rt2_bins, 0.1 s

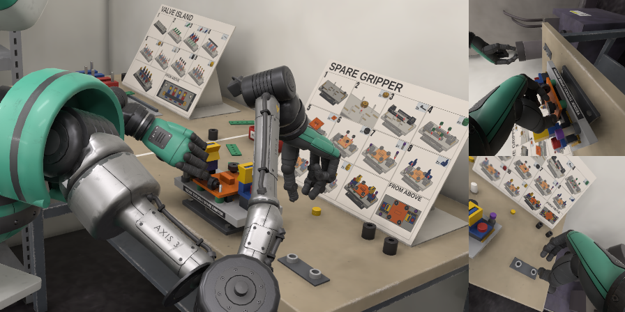R 364 -443 154, 0 0 -100, 87 -50 0, 19, tips 15 30 124, 24 64 125, 6 64 125, -10 40 66, -22 39 59. L 477 -194 90, 69 -38 -61, 48 88 -1, 18, tips 15 -24 124, 15 -70 125, 6 -43 73, -10 -41 63, -22 -40 58. Base. Camera -583 -725 593, 85 37 -36, 42 -91 6

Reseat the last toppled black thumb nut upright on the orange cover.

0 128 128 128 128 128 128 204 128 128 128 128 128 128 128 128 128 128 128 128 128 128 128 128 128 130 128 128 128 203 129 130 128 128 127 128 128 128 128 128 128 129 129 128 129 128 128 128
